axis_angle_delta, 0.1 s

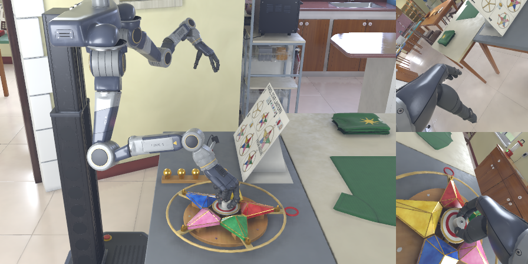R 463 -374 850, 0 0 -100, 87 -50 0, 19, tips 15 29 124, 24 63 125, 6 62 125, -10 43 56, -22 42 51. L 420 631 999, -1 0 -100, -90 43 0, 96, tips 15 12 123, 21 -106 124, 4 -106 125, -13 -107 122, -28 -104 102. Base. Camera 352 -1539 1650, 1 90 -43, 100 -1 1

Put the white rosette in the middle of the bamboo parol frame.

right position: 0.0 0.0 -0.6; gripper: 0.4; thumb: 0.1 0.7 -0.2; index: -0.2 -0.6 -0.2; middle: 0.0 -0.2 -0.1; ring: 0.0 0.0 0.0; little: 0.0 0.0 0.0
left position: 0.0 0.0 0.0
base: 0.0 0.0 0.0
